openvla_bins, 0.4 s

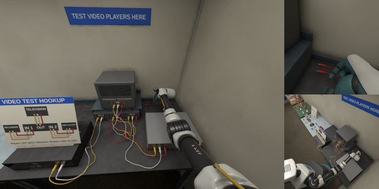R 112 59 897, -42 70 58, 7 -61 79, 10, tips 15 29 125, 15 65 126, 6 43 74, -10 40 66, -21 38 60. Base. Head -21 32. Camera 687, 1 -83 -56

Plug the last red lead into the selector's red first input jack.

128 128 127 128 128 128 29 128 128 128 128 128 128 128 128 128 128 128 128 128 128 128 148 115 138 128 128
